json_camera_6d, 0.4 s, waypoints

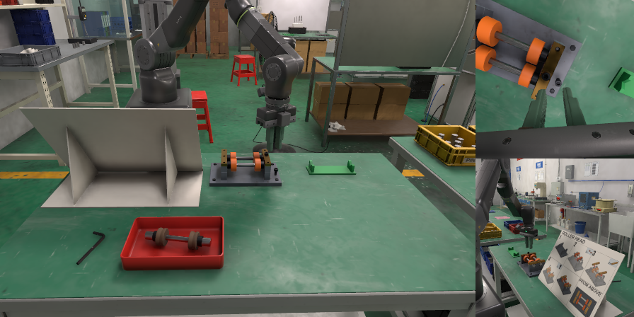R 110 -39 925, -1 89 46, 86 -22 46, 22. Base. Camera 504, 2 -89 -46
{"arm": {"position": [0.110, -0.039, 0.925], "rotation": [-0.512, -0.398, 0.761, 0.859, -0.223, 0.460], "gripper": 0.022}, "base": [0.000, 0.000, 0.000]}

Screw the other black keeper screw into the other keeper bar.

{"arm": {"position": [0.117, -0.036, 0.922], "rotation": [-0.974, -0.118, 0.193, 0.225, -0.442, 0.868], "gripper": 0.022}, "base": [0.000, 0.000, 0.000]}
